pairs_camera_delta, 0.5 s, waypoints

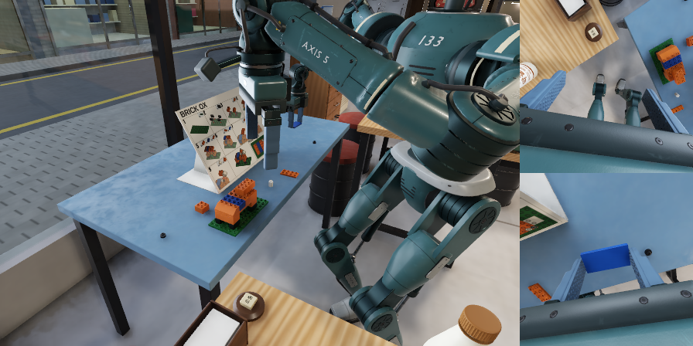R 153 -218 1297, -1 86 51, 60 -40 69, 63. L 1 -47 511, 0 86 50, -26 -49 84, 110. Base. Camera 575, 0 -86 -50

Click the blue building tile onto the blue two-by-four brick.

R: position x=-60 y=+60 z=-131 rotation rx=-0.1 ry=-28.1 rz=-16.5 grip=-10 | L: position x=+0 y=+0 z=+0 | base forward=+0 left=+0 turn_left=+0.0
